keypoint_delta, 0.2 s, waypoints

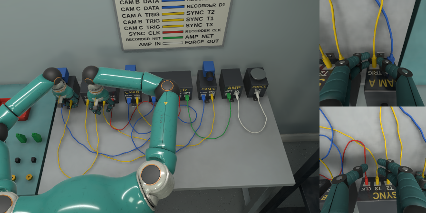R -286 1042 730, 0 100 0, -100 0 -3, 21, tips 0 -20 145, 12 19 147, -12 18 146. L -457 1080 796, 1 99 14, -100 0 4, 15, tips 0 17 145, 12 -14 146, -12 -14 146. Base. Camera 1913, -2 81 58, 100 3 0

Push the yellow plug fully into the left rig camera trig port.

R500500498504500500496500500t500499500i500500500m500501500 L500460470494500500506500500t500501500i500496500m500496501 B499500500
